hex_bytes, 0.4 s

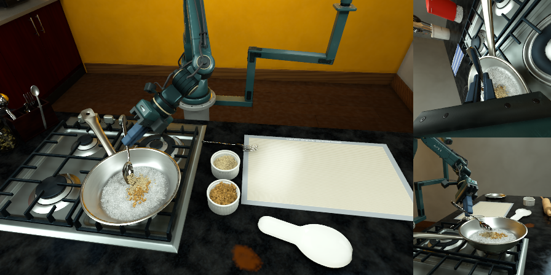R -223 453 520, -73 62 -29, 35 71 62, 8. Camera 1513, -2 65 76, 100 3 0

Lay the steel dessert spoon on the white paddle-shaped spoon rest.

7927C77BE93195556FFFF
